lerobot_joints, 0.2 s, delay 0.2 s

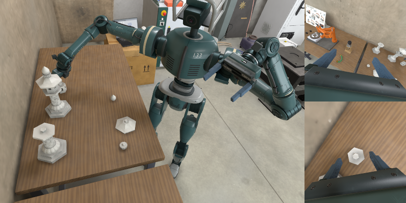R joints 34 96 -64 81 -110 58 91, 292 -728 947, -2 -45 -89, -100 4 0, 83. L joints 85 55 -28 121 -95 90 30, 434 199 1386, 74 -45 -50, -52 -85 0, 110. Torso joints 479. Base. Camera 995 170 1770, -69 -24 -69, -41 90 10
{"right_j1.pos": 34.3, "right_j2.pos": 96.3, "right_j3.pos": -64.5, "right_j4.pos": 80.9, "right_j5.pos": -109.6, "right_j6.pos": 58.3, "right_j7.pos": 91.0, "right_grip.pos": 76, "left_j1.pos": 85.3, "left_j2.pos": 55.0, "left_j3.pos": -28.1, "left_j4.pos": 121.1, "left_j5.pos": -95.2, "left_j6.pos": 90.4, "left_j7.pos": 30.4, "left_grip.pos": 100, "t1.pos": 479.5, "forward.pos": 0.0, "left.pos": 0.0, "turn_left.pos": 0.0}

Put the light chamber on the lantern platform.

{"right_j1.pos": 32.3, "right_j2.pos": 92.2, "right_j3.pos": -66.2, "right_j4.pos": 76.0, "right_j5.pos": -110.6, "right_j6.pos": 54.2, "right_j7.pos": 91.4, "right_grip.pos": 76, "left_j1.pos": 85.2, "left_j2.pos": 55.0, "left_j3.pos": -28.1, "left_j4.pos": 121.1, "left_j5.pos": -95.2, "left_j6.pos": 90.4, "left_j7.pos": 30.4, "left_grip.pos": 100, "t1.pos": 479.5, "forward.pos": 0.0, "left.pos": 0.0, "turn_left.pos": 0.0}
